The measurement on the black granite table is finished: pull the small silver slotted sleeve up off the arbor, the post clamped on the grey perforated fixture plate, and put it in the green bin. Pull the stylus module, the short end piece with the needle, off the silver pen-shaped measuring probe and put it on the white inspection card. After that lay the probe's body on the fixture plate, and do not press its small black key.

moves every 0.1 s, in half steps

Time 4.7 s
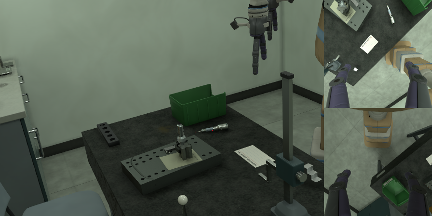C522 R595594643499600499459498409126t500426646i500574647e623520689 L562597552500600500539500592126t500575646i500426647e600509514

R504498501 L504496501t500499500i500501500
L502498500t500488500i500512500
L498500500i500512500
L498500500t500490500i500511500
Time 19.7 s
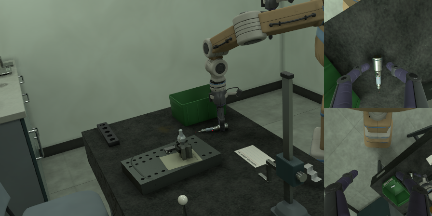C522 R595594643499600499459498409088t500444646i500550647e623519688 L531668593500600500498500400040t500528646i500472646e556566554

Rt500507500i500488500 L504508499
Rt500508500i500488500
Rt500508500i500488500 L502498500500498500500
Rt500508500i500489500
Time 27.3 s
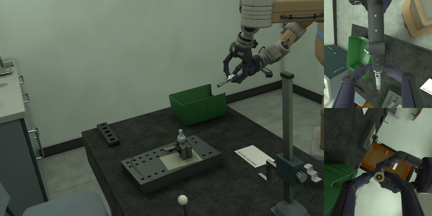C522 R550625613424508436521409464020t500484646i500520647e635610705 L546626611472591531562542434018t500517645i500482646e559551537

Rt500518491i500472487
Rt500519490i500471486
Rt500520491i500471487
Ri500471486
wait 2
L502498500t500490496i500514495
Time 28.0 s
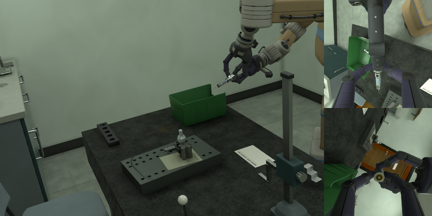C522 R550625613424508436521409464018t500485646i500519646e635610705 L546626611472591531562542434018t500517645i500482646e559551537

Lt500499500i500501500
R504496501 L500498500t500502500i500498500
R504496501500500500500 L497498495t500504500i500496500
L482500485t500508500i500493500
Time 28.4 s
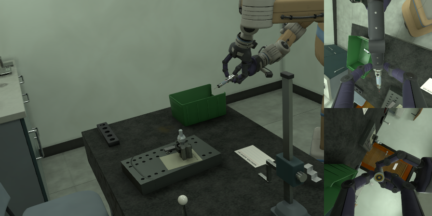C522 R550625613424508436520409464018t500485646i500519646e635610705 L545626610472591531562542434025t500521646i500479646e559551537

L468502472t500509500i500493500
L462504465500498500500t500505500e513506462
L461502467
L468500474
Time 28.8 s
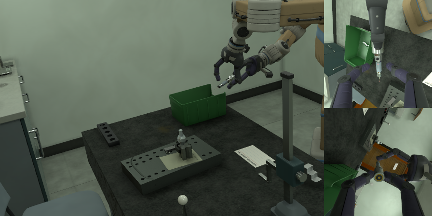C522 R550625613424508436520409464018t500485646i500519646e634611705 L536627603472591531563542434038t500528646i500473646e562552529

L475500479
L484502485
L491500492
hold
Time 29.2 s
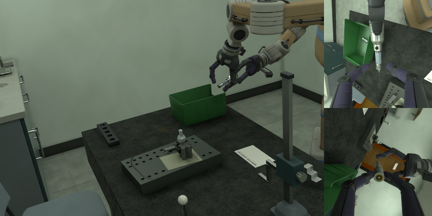C522 R550625613424508436520409464018t500485646i500519646e634611705 L533628600472591531563542434038t500528646i500473646e563554526

L502496500
hold
L504496501
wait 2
Lt500496500i500504500
hold
Lt500496500i500504500
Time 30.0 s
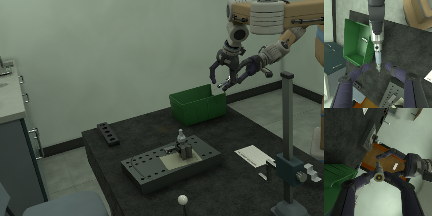C522 R550625613424508436520409464018t500485646i500519646e634611705 L533628600472591531563542434033t500525646i500475646e563554526

Lt500496500i500504500
Lt500496500i500504500
Lt500496500i500504500
Lt500496500i500504500
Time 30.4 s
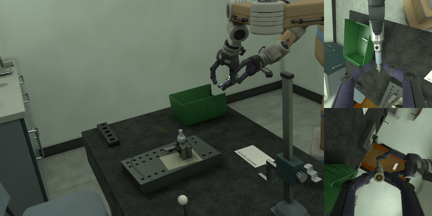C522 R550625613424508436520409464018t500485646i500519646e634611705 L533628600472591531563542434023t500520646i500480646e563554526

Lt500496500i500504500
Lt500496500i500504500
Lt500496500i500504500
Lt500496500i500504500
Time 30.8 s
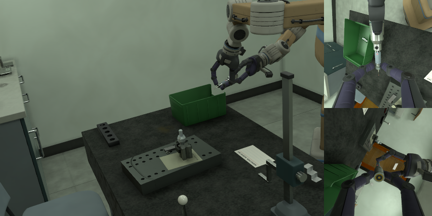C522 R550625613424508436520409464018t500485646i500519646e634611705 L533628600472591531563542434014t500515646i500484646e563554526

Lt500496500i500504500
Lt500496500i500504500
Lt500497499i500505498
Lt500490495i500515493
Lt500484491i500525487
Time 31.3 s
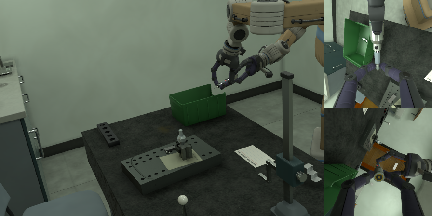C522 R550625613424508436520409464018t500485646i500519646e634611705 L533628600472591531563542434008t500512646i500487646e563554526

L500496498t500482491i500526486
L499498496i500526486
L493498493500500500500
L488500488i500526487
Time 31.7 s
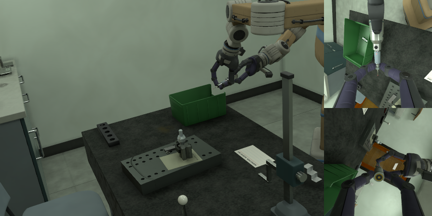C522 R550625613424508436520409464018t500484646i500519646e634611705 L532628599472591531562542434007t500511645i500488645e564554525

L484500485
L486500485
L487502480
L489506468496500499500
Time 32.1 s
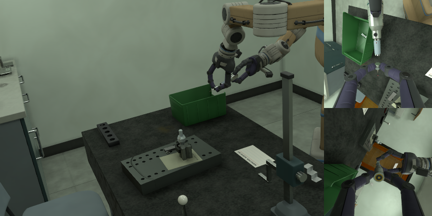C522 R550625613424508436520409464018t500484646i500519646e634611705 L528629595472591531563542434007t500511645i500488646e565555522

L500514451490500496500
L522522435487502496500
L539526426483502493500
L547530417479502492500e519500471
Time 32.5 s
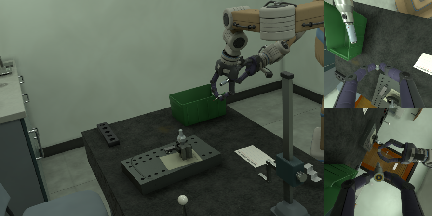C522 R550625613424508436520409464018t500484646i500519646e634611705 L531634581476594523563533430007t500511645i500488646e569556516

L547532415477502492500
L545532415477500492500
L546534413477500490500
L548534413477502490500
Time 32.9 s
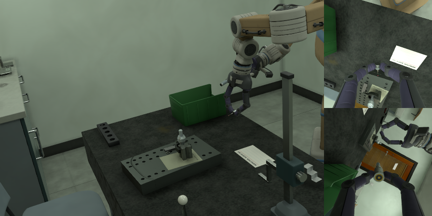C522 R550625613424508436520409464018t500484646i500519646e635610705 L541642561482598507564517425007t500511645i500488646e574558509

Re498500498 L545538417479502492500e520506477
L542548424479502492500
L535556439483500493500
L526564458489500496500
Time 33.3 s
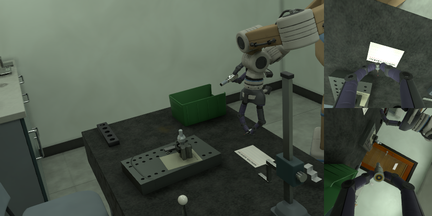C522 R550625613424508436520409464018t500484646i500519646e635610705 L550654544488599493564502423007t500511645i500488646e578560505

L514560478494500499500
L508552491
L505540497
L502528500
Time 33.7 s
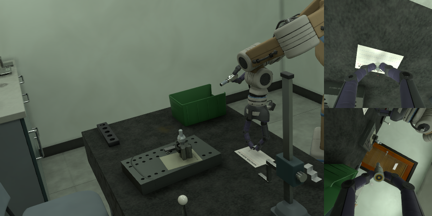C522 R550625613424508436520409464018t500484646i500519646e635610705 L552666540489599490564500423006t500511645i500488646e577565506

L502512502
L504502501
hold
hold
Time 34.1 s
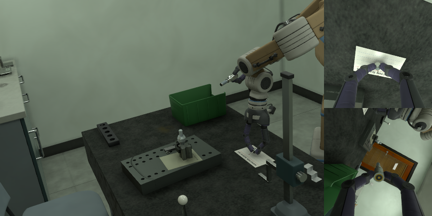C522 R550625613424508436520409464018t500484646i500519646e635610705 L552668541489599491564500423006t500511645i500488646e577566506

hold
hold
L502498500
L502502500
L504506503
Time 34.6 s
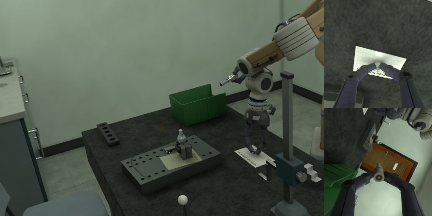C522 R550625613424508436520409464018t500484646i500519646e635610705 L552669540489599491564500423006t500511645i500488646e577566506

L504506503
L504506501
L502496500
hold
